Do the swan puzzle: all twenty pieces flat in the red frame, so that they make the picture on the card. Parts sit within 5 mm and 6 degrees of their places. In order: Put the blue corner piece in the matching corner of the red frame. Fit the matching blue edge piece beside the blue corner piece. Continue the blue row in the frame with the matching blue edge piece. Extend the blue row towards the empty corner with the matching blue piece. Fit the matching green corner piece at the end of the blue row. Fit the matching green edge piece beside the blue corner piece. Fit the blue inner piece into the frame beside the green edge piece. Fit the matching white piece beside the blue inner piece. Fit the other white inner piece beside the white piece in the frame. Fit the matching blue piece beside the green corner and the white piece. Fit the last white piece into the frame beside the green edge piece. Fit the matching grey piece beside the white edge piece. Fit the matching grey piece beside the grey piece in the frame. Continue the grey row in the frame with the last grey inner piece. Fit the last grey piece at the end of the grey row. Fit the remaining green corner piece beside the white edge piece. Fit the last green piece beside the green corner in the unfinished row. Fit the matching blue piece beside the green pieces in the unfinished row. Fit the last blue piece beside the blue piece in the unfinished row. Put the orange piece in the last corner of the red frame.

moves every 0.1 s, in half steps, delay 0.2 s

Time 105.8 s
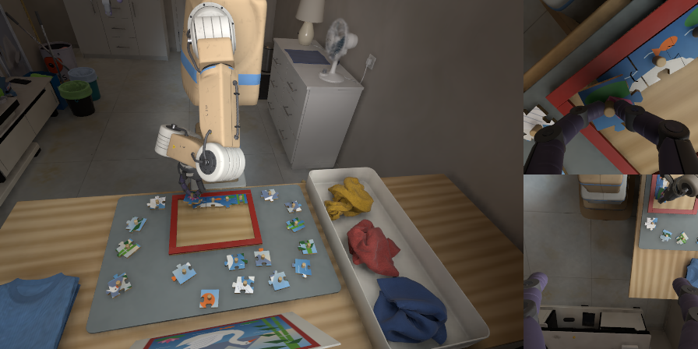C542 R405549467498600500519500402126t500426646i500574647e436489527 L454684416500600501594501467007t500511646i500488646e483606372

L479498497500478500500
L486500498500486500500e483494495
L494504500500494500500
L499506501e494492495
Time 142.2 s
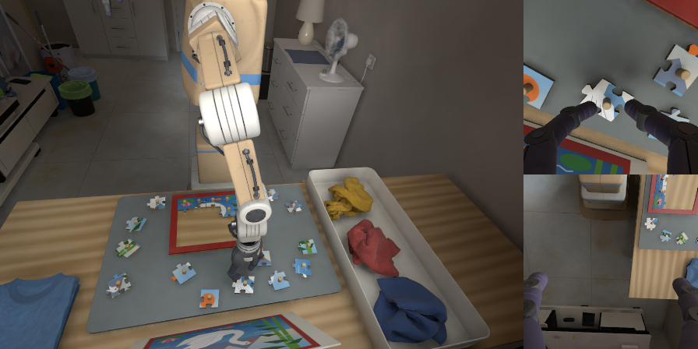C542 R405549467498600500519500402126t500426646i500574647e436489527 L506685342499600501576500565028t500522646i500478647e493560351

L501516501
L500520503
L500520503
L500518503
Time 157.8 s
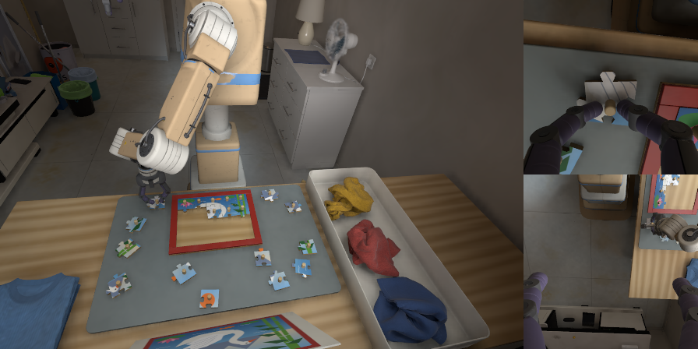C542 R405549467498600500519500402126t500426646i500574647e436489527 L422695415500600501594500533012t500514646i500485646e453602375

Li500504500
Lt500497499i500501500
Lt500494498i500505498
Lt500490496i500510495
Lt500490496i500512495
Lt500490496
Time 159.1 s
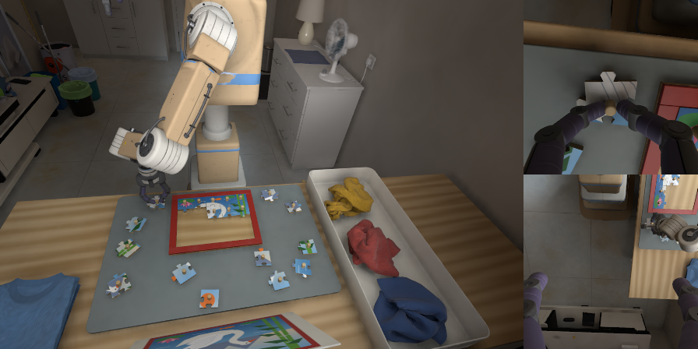C542 R405549467498600500519500402126t500426646i500574647e436489527 L422695415500600501594499533009t500514646i500488646e453602375

L503462503
L503456503
L504458501500502500500e487482488
L508468500500508500500
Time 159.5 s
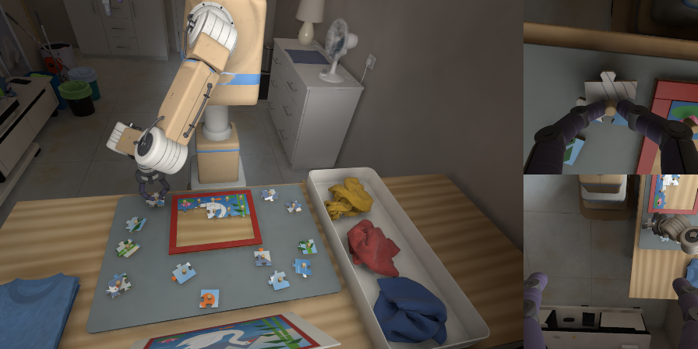C542 R405549467498600500519500402126t500426646i500574647e436489527 L423688415500600501594500533007t500513646i500489646e452601374

L515482498500516500500e492480485
L522492496499524499500
L529496494499532499500
L532498494500536500500
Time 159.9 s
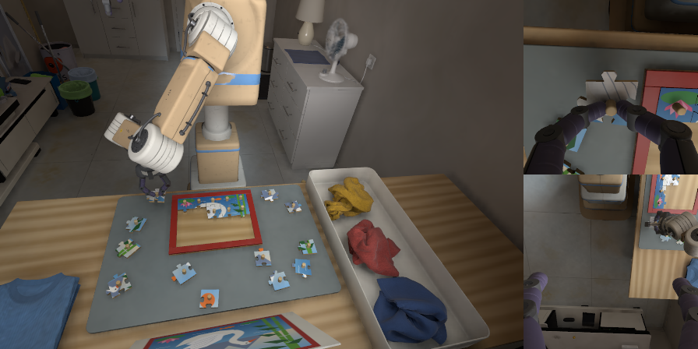C542 R405549467498600500519500402126t500426646i500574647e436489527 L425684415500600501597500523007t500512646i500489646e451597371

L535498494500536500500
L535498494500536500500
L534498492500536500500
L534498492500538500500
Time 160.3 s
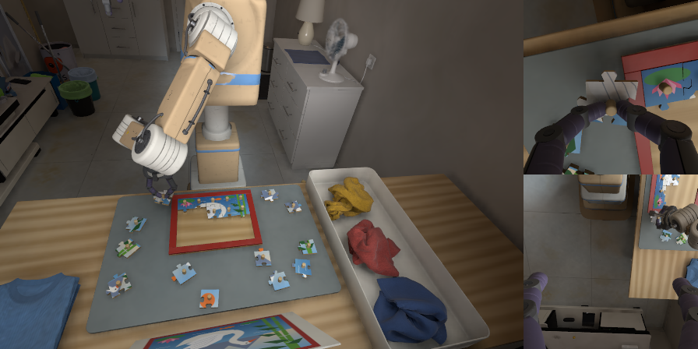C542 R405549467498600500519500402126t500426646i500574647e436489527 L432684413500600501600500497007t500512646i500489646e455596368

L535496494500538500500
L534496492500536500500
L532496494500536500500
L532496494500536500500
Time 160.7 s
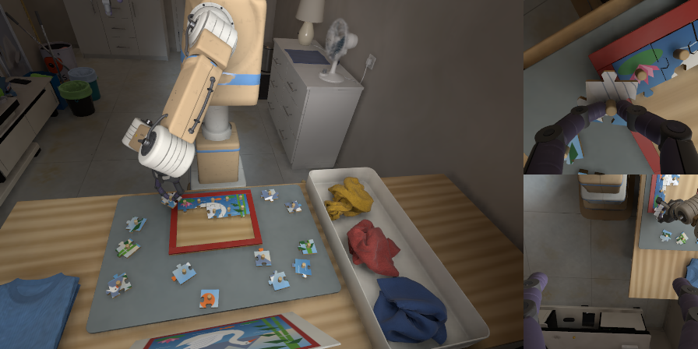C542 R405549467498600500519500402126t500426646i500574647e436489527 L439684411500600501595500470007t500512646i500489646e460594365

L532496494500536500500
L534498495500536500500
L534498492500536500500
L532498494500536500500
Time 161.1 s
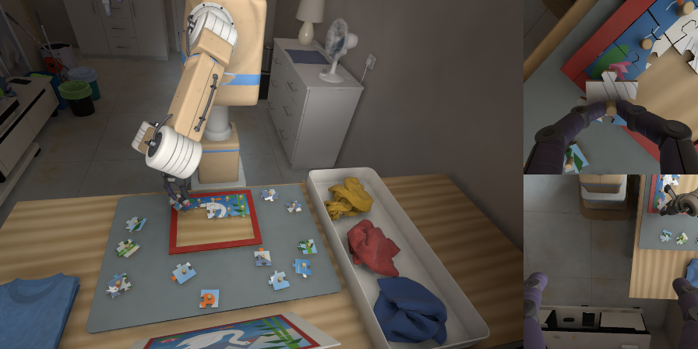C542 R405549467498600500519500402126t500426646i500574647e436489527 L445684410500600501586500449007t500512646i500489646e464592363

L534496495500536500500
L534496492500536500500
L534496492500536500500
L534498492500538500500
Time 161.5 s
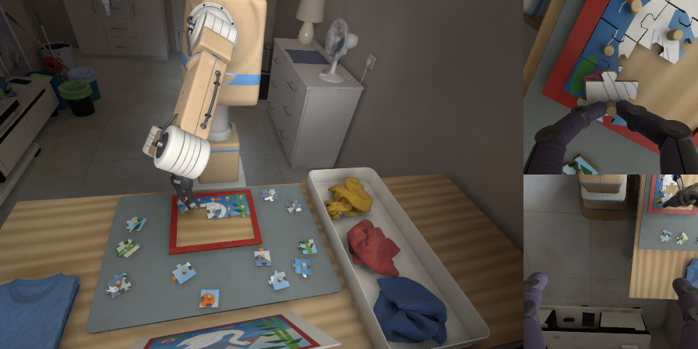C542 R405549467498600500519500402126t500426646i500574647e436489527 L453684408501600501567500426007t500512646i500489646e470589359

L534498495500538500500
L531498495500536500500
L529496494500532500500
L525496496501528501500
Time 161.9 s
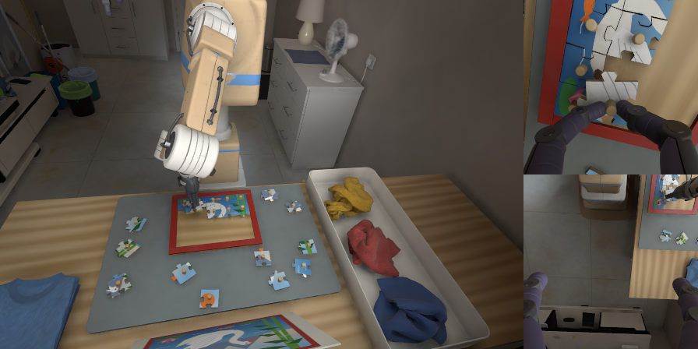C542 R405549467498600500519500402126t500426646i500574647e436489527 L460684406501600500544500410007t500512646i500489646e475586357

L518498498501520501500
L511502499500512500500
L507504501500506500500
L504506501
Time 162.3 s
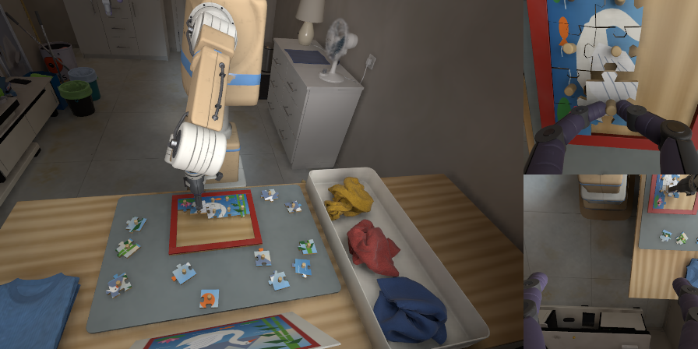C542 R405549467498600500519500402126t500426646i500574647e436489527 L464685405501600501530500405007t500512646i500489646e478584356

L501510501
L500512503
L500510503
L501510501i500512495
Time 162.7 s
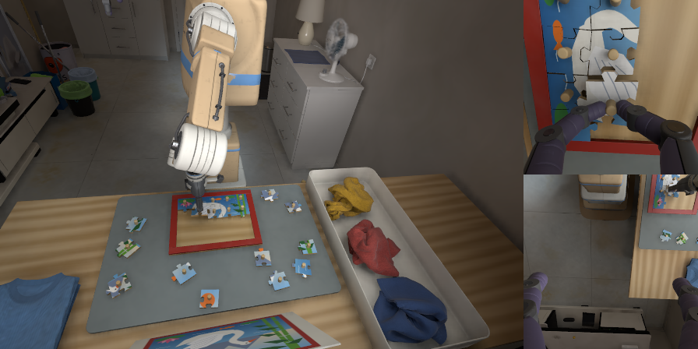C542 R405549467498600500519500402126t500426646i500574647e436489527 L464687405501600501529501404007t500512646i500489646e478585357

L503510503
L502508504
L500506503
hold
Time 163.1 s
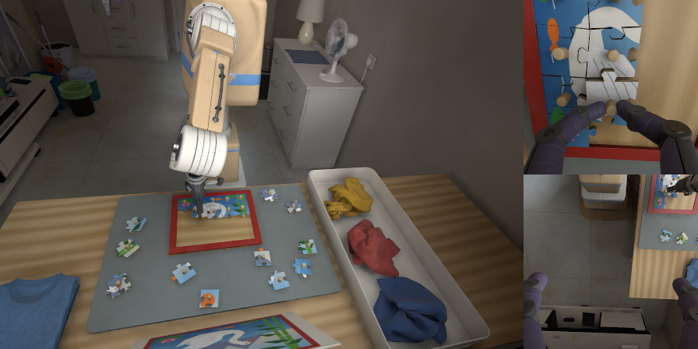C542 R405549467498600500519500402126t500426646i500574647e436489527 L464690405501600501529500404007t500512646i500489646e478586357

hold
L501498501
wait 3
L502498504496498499500
L500500506493494499500
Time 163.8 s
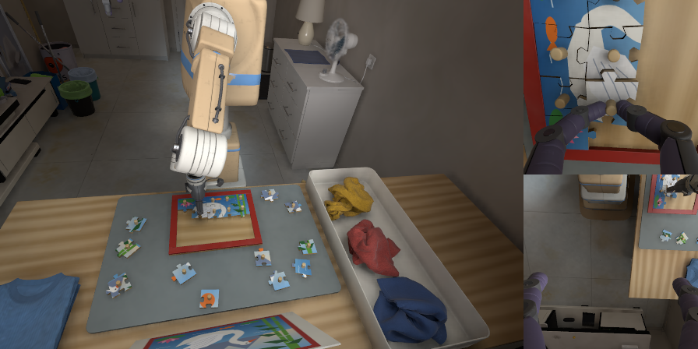C542 R405549467498600500519500402126t500426646i500574647e436489527 L464691405501600501529501404007t500512646i500489646e478586357

hold
L500498503497498500500
hold
hold
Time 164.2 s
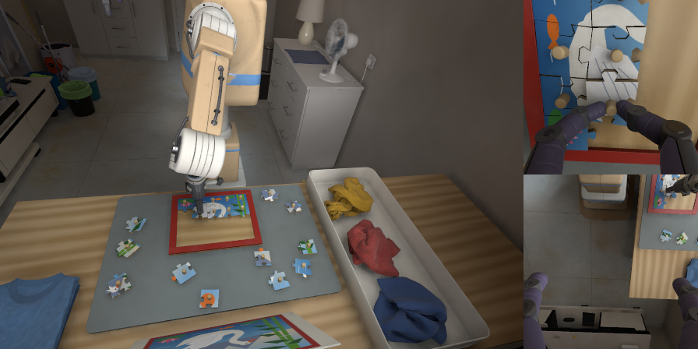C542 R405549467498600500519500402126t500426646i500574647e436489527 L464691405501600498532498405007t500512646i500489646e477588358

L500498503
hold
L501500501
L503502503
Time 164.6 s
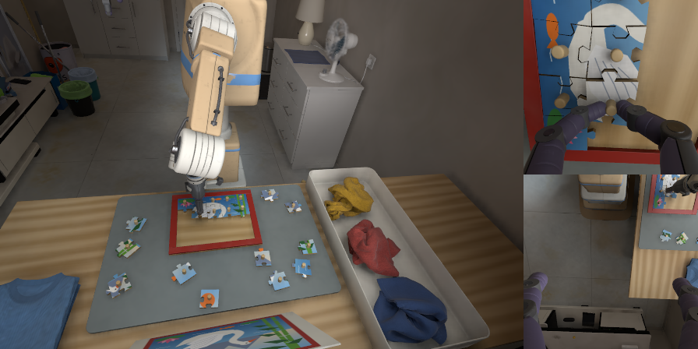C542 R405549467498600500519500402126t500426646i500574647e436489527 L464691405501600497532497405007t500512646i500489646e477589359

L503502503
L502502504
hold
hold
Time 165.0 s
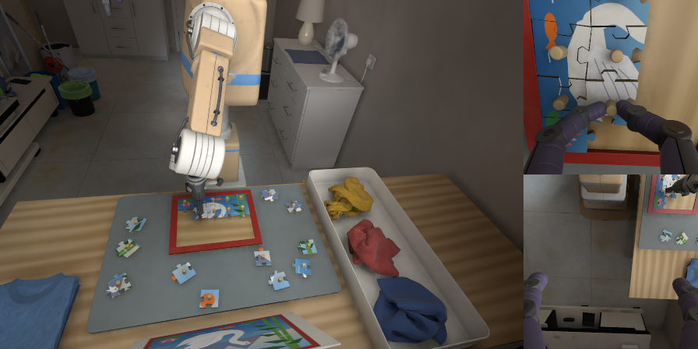C542 R405549467498600500519500402126t500426646i500574647e436489527 L464692405501600497532497405007t500512646i500489646e477589359

hold
L501500501
hold
L500502503
hold
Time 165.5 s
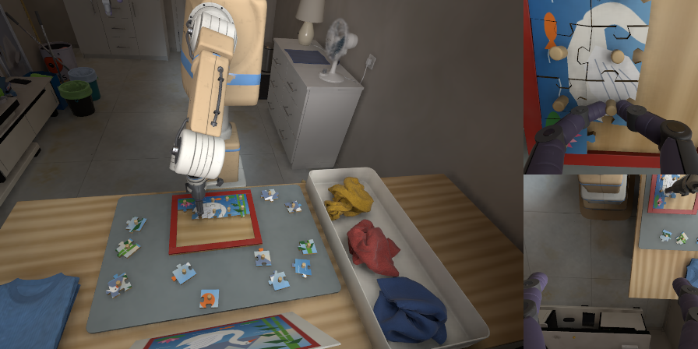C542 R405549467498600500519500402126t500426646i500574647e436489527 L464693405501600497532497405007t500512646i500489646e477589359

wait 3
Lt500496499i500506498
L501498501t500501500i500501500
Lt500502500i500498500
Lt500504500i500496500
Lt500509500i500490500
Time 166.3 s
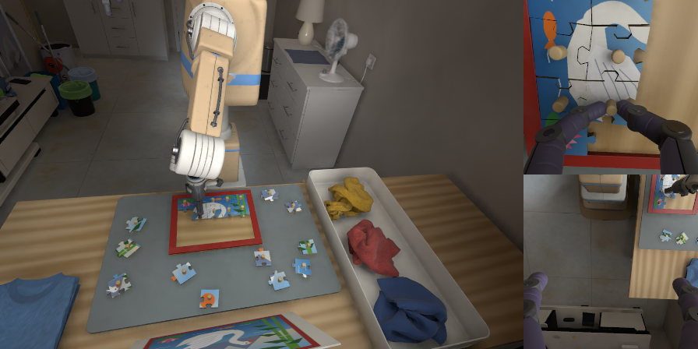C542 R405549467498600500519500402126t500426646i500574647e436489527 L464693405501600497532497405008t500513646i500489646e477590359

Li500489500
Lt500505500i500489501
Li500491501
Li500493501
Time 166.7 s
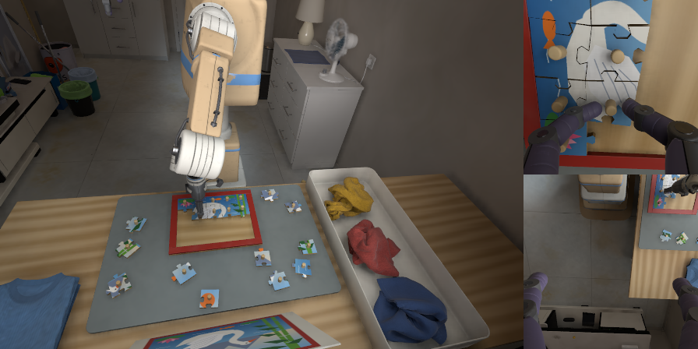C542 R405549467498600500519500402126t500426646i500574647e436489527 L464693405501600497532497405025t500522646i500480645e477590359

L501494501
L500490503i500496501
L500482503i500501501
L500474503i500504500
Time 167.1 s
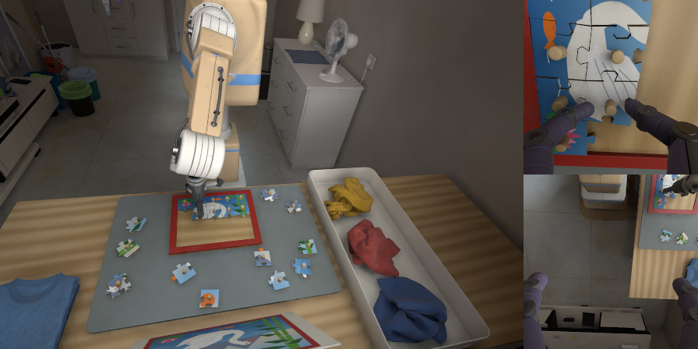C542 R405549467498600500519500402126t500426646i500574647e436489527 L464693405501600498532497405032t500523646i500474646e477589359

L503468503i500505500
L503470503
L501476501
L500484500
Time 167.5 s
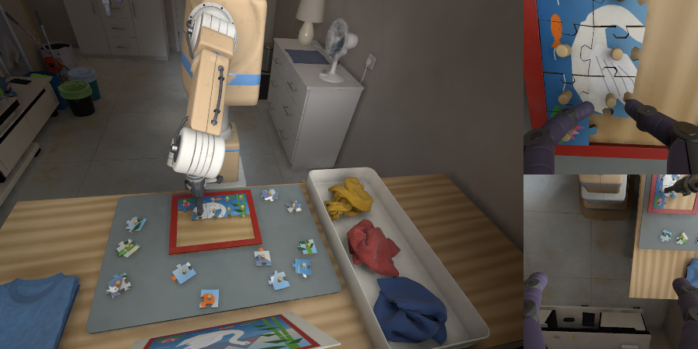C542 R405549467498600500519500402126t500426646i500574647e436489527 L464688405501600497532497405029t500523646i500476647e477587358

hold
hold
hold
L508498500500502500500
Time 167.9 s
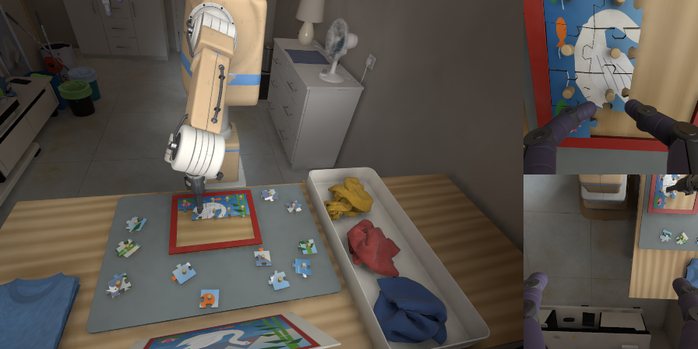C542 R405549467498600500519500402126t500426646i500574647e436489527 L464685405501600497532497405028t500523646i500478647e477586357

L518498495500506500500
L536496487500512500500
L551496479500518500500
L561498471500522500500
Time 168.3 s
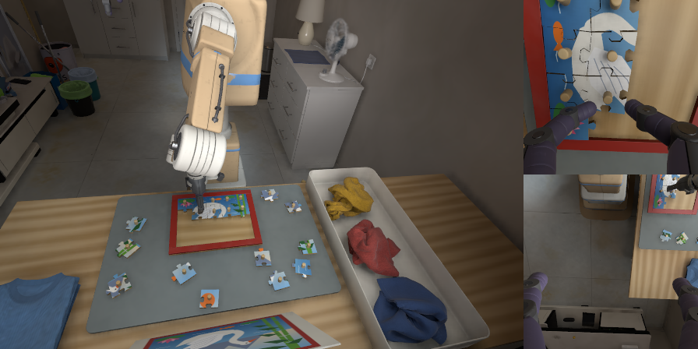C542 R405549467498600500519500402126t500426646i500574647e436489527 L466685404501600498529497404028t500523646i500478647e480584356

L569498465501524501500
L572496465501526501500
L573496463500526500500
L572496465500526500500
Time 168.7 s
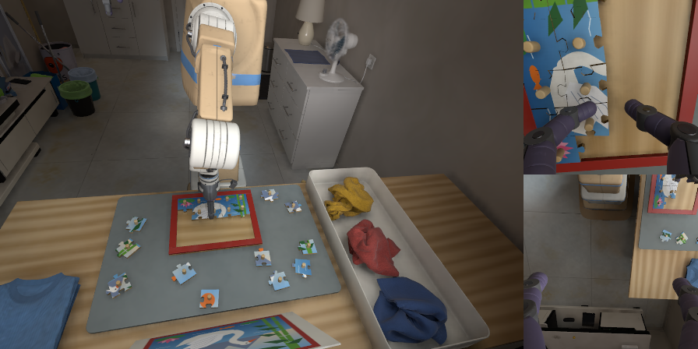C542 R405549467498600500519500402126t500426646i500574647e436489527 L480685397502600498513497401028t500523646i500478647e488575353

L576496463500528500500
L573496463501526501500
L573496463501526501500
L573496463500526500500
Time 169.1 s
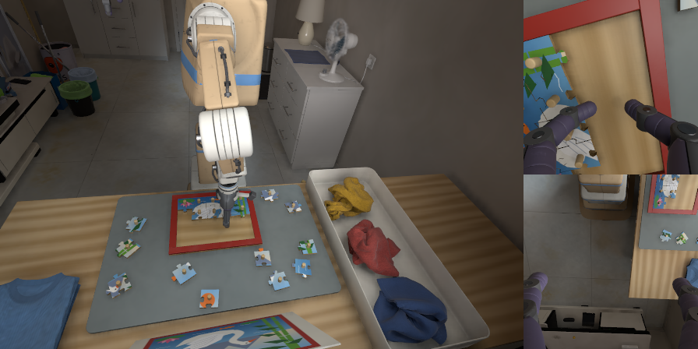C542 R405549467498600500519500402126t500426646i500574647e436489527 L493685390502600498496498400028t500523646i500478647e492570353

L572498465499526501500
L572498465500526500500
L575498465500526500500
L573498463500526500500
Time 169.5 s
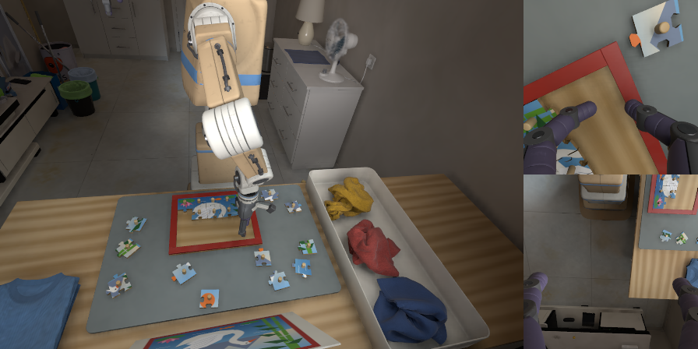C542 R405549467498600500519500402126t500426646i500574647e436489527 L510685381501600498475498403028t500523646i500478647e495568353

L570496466500526500500
L573496466500526500500
L573498466500526500500
L575496465500524500500
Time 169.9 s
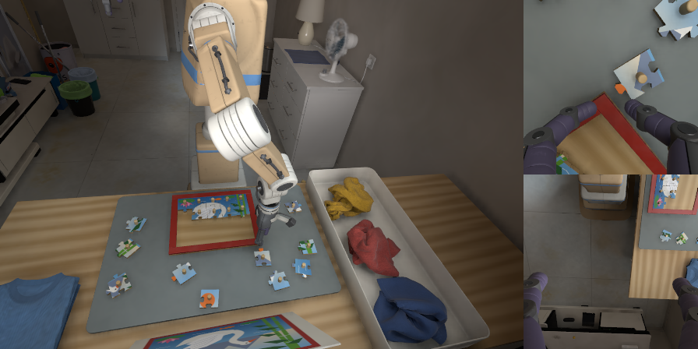C542 R405549467498600500519500402126t500426646i500574647e436489527 L525685373501600499457499410028t500523646i500478647e499570354

L573496466500524500500
L573496466500526500500e527534521
L572498465500526500500
L562498470500522500500
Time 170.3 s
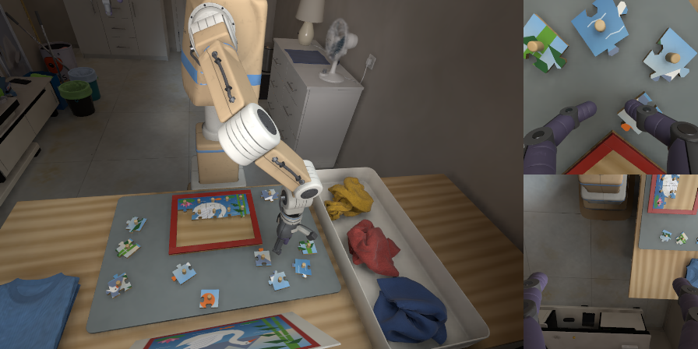C542 R405549467498600500519500402126t500426646i500574647e436489527 L540685365500600499441500419028t500523646i500478647e504575358

L555498474499520499500
L540500482499514499500
L525504490499510499500
L511510497
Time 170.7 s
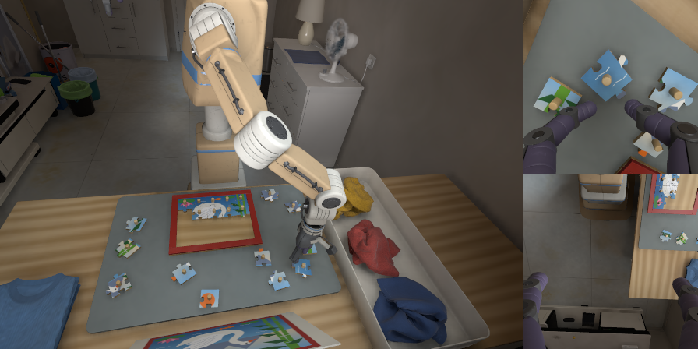C542 R405549467498600500519500402126t500426646i500574647e436489527 L553685358500600500429501430028t500523646i500478647e511580363

L503516500
L500520500
L500522503
L500520503
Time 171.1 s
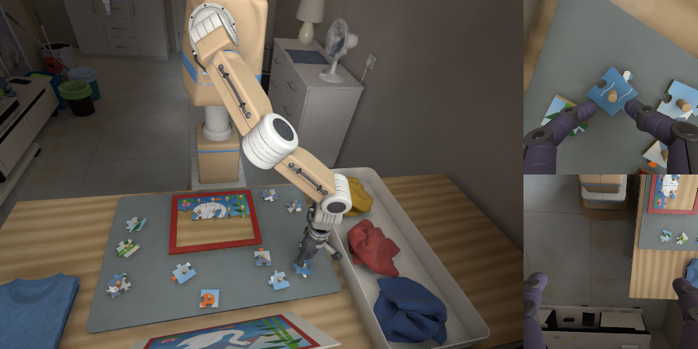C542 R405549467498600500519500402126t500426646i500574647e436489527 L555688357501600500427501432028t500523646i500478647e513583366

L500516503
L500512503
L500508503
L499502501
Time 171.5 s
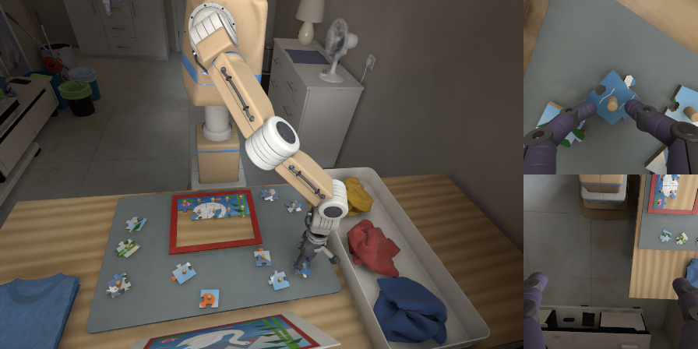C542 R405549467498600500519500402126t500426646i500574647e436489527 L555693357501600500427501432028t500523646i500478647e515586369

hold
hold
hold
hold
hold
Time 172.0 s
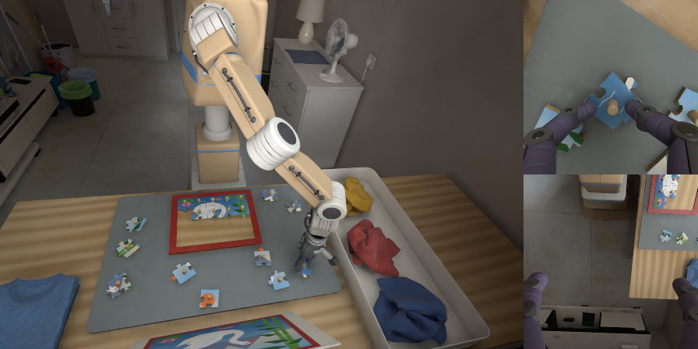C542 R405549467498600500519500402126t500426646i500574647e436489527 L555694357501600500427500432028t500523646i500478647e515587369

L497496503
hold
hold
L499496501
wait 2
L499500501
L499502501t500495500i500505500
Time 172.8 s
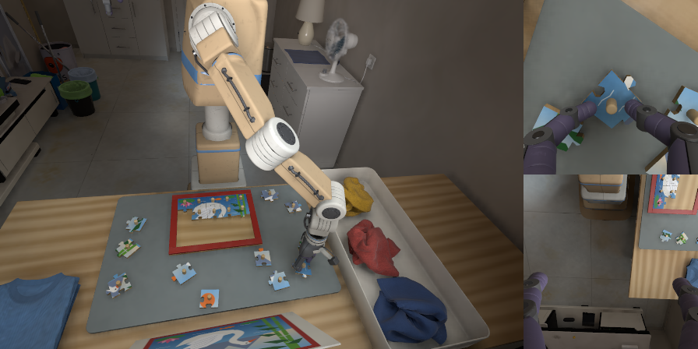C542 R405549467498600500519500402126t500426646i500574647e436489527 L555694357501600500427500432028t500523646i500478647e515587369

hold
Lt500495500i500505500
Lt500495500i500505500
Lt500495500i500505500
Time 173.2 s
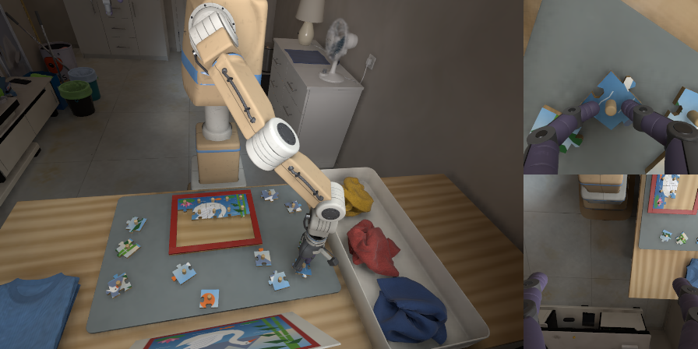C542 R405549467498600500519500402126t500426646i500574647e436489527 L554695357501600500427500432020t500518646i500481647e515587369

Lt500495500i500505500
Lt500495500i500505500
Lt500495500i500505500
Lt500498499i500504498
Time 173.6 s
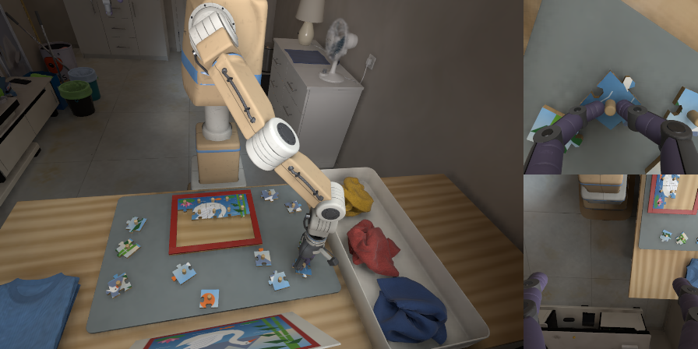C542 R405549467498600500519500402126t500426646i500574647e436489527 L554695357501600500427500432009t500512647i500487647e515587369

Lt500495497i500509496
Lt500492496i500513494
Lt500491496
Li500513494
Li500513495
L500486503
L499474501
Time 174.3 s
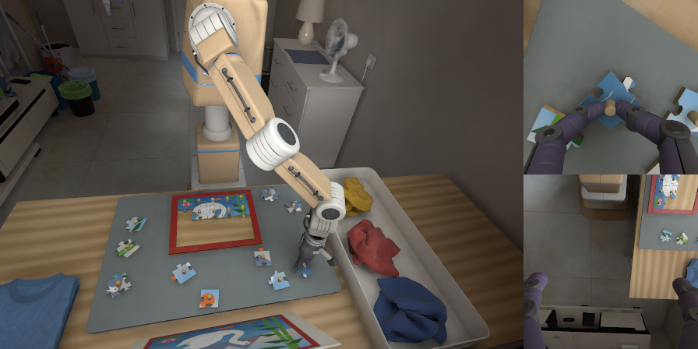C542 R405549467498600500519500402126t500426646i500574647e436489527 L554695357501600500427500432007t500512646i500488646e515587369

L499462501
L497456503
L492458506500496500500
L481468510500490500500
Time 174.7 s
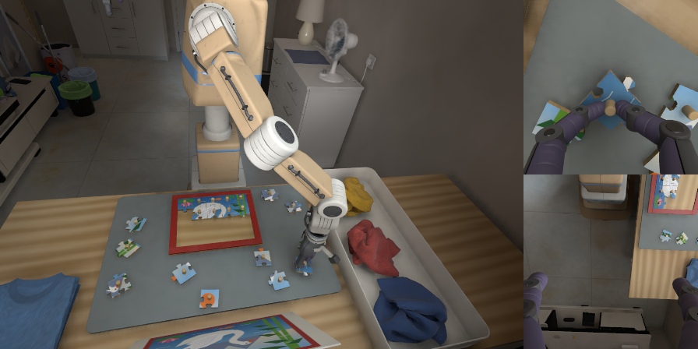C542 R405549467498600500519500402126t500426646i500574647e436489527 L554689357501600499427500432007t500512646i500488646e512582365

L464480516499482501500
L449490524501476501500
L438496530501470501500
L428498532501464501500
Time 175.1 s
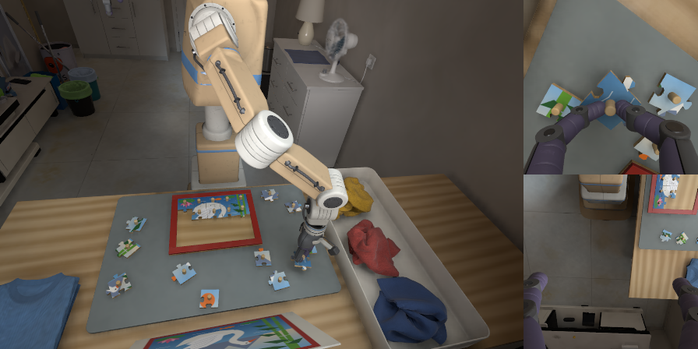C542 R405549467498600500519500402126t500426646i500574647e436489527 L549684359501600499434500425007t500512646i500488646e506576359

L424498534500462500500
L427498537500462500500
L424498537501462501500
L425496535501462501500
